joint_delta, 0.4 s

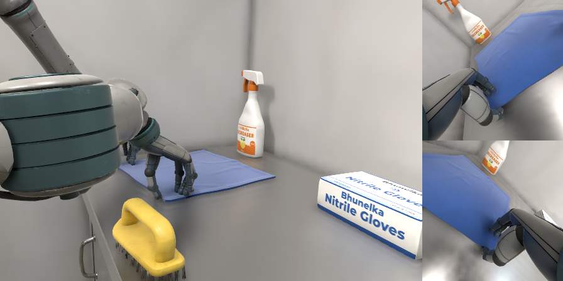R joints 97 4 86 85 37 86 -133, 539 171 16, 1 1 -100, 97 26 1, 36, tips 15 22 122, 21 73 123, 4 73 122, -12 75 120, -28 76 107. L joints 160 4 -35 123 90 -20 -90, 470 419 16, 1 0 -100, -96 -27 -1, 36, tips 15 -22 122, 21 -73 123, 4 -73 122, -12 -75 120, -27 -75 108. Torso joints 734. Camera 378 -497 276, 35 91 -21, 94 -35 3

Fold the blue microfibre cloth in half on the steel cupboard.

R494486500463511489482479t500513499i500489500m500491500r500490500l500486500 L474498501472474488546464t503467487i499517496m500510498r500506500l500505500
